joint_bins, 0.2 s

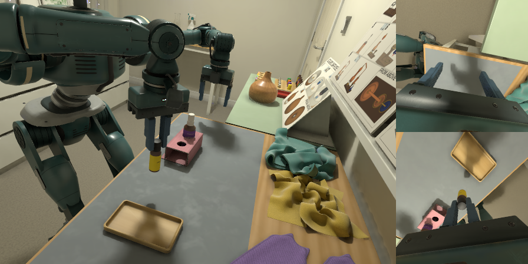R joints 111 34 -101 92 -73 91 -103, 484 -145 137, 0 -1 -100, -34 -94 1, 20. L joints 107 70 -98 121 -81 94 -24, 373 293 92, 0 0 -100, 97 26 0, 87. Torso joints 255. Base. Camera 778 -489 412, -44 77 -47, 82 55 14

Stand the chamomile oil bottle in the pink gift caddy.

128 106 131 127 132 125 149 26 128 128 128 128 128 128 128 201 127 128 128 128
